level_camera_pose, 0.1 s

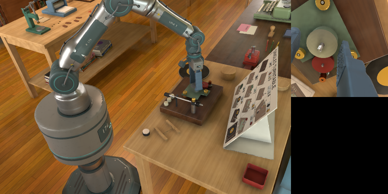R 162 789 1053, 0 100 0, -22 0 98, 62. Base. Camera 876, -7 63 77, 99 10 0
R541697513500600500478500598062 B500500500

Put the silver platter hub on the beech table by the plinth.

R540700513500600500478500598057
